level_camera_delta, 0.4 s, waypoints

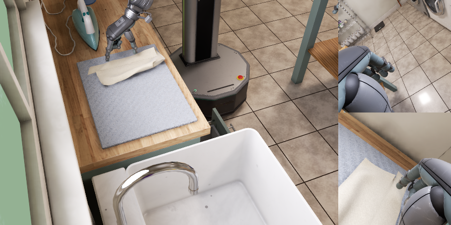R -229 959 1224, -2 100 -9, -90 -6 -43, 72, tips 18 -6 148, 18 117 149, 8 52 89, -12 48 78, -25 46 71. L 705 873 1314, 0 100 0, -34 0 94, 114, tips 18 13 147, 25 -124 148, 5 -124 149, -15 -125 145, -33 -123 122. Camera 1879, -2 73 68, 100 3 0

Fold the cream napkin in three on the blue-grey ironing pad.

R510498509498500504501t501500500i500500500m500500499r500500500l500500499 L500500500500500500500
